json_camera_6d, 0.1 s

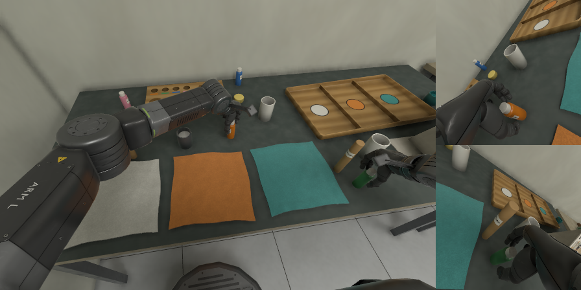R 460 92 602, -1 63 78, 25 -75 61, 49, tips 15 15 125, 24 79 125, 6 79 125, -10 40 66, -22 39 60. L 50 -74 736, 0 64 77, -44 69 -57, 50, tips 15 -14 124, 24 -79 125, 6 -79 125, -10 -40 66, -21 -39 60. Base. Head -9 49. Camera 586, 0 -63 -77
{"right": {"position": [0.460, 0.092, 0.602], "rotation": [-0.968, -0.201, 0.153, 0.253, -0.751, 0.610], "gripper": 0.049, "thumb": [0.015, 0.015, 0.125], "index": [0.024, 0.079, 0.125], "middle": [0.006, 0.079, 0.125], "ring": [-0.010, 0.040, 0.066], "little": [-0.022, 0.039, 0.060]}, "left": {"position": [0.050, -0.074, 0.736], "rotation": [0.900, 0.337, -0.275, -0.435, 0.694, -0.574], "gripper": 0.050, "thumb": [0.015, -0.014, 0.124], "index": [0.024, -0.079, 0.125], "middle": [0.006, -0.079, 0.125], "ring": [-0.010, -0.040, 0.066], "little": [-0.021, -0.039, 0.060]}, "base": [0.000, 0.000, 0.000], "head": [-0.152, 0.850]}

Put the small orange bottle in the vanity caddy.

{"right": {"position": [0.460, 0.092, 0.602], "rotation": [-0.967, -0.201, 0.153, 0.253, -0.751, 0.610], "gripper": 0.041, "thumb": [0.015, 0.019, 0.125], "index": [0.024, 0.074, 0.125], "middle": [0.006, 0.074, 0.125], "ring": [-0.010, 0.040, 0.066], "little": [-0.021, 0.039, 0.060]}, "left": {"position": [0.050, -0.074, 0.736], "rotation": [0.900, 0.337, -0.275, -0.435, 0.694, -0.574], "gripper": 0.042, "thumb": [0.015, -0.018, 0.124], "index": [0.024, -0.074, 0.125], "middle": [0.006, -0.074, 0.125], "ring": [-0.010, -0.040, 0.066], "little": [-0.021, -0.040, 0.059]}, "base": [0.000, 0.000, 0.000], "head": [-0.152, 0.850]}
